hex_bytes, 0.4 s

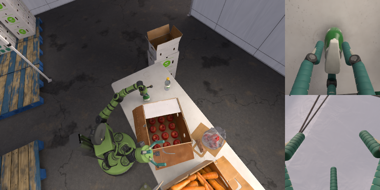R 16 689 95, 70 -71 -4, 35 30 89, 102. L -90 1328 789, 19 98 9, 70 -7 -71, 40. Camera 1455, -8 86 51, 100 10 0

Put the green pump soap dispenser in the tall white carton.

8008008008008008000008008008008037FC7F8FFF
